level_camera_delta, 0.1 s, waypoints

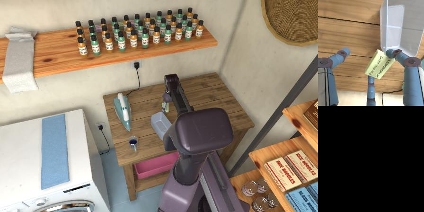R 111 1116 919, 1 100 0, -100 1 8, 88, tips 0 -63 147, 44 22 147, -37 22 147. Camera 1250, 3 77 64, 100 -4 0

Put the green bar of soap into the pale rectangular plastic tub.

R477500475500482501485t500500500i491499499m510499498
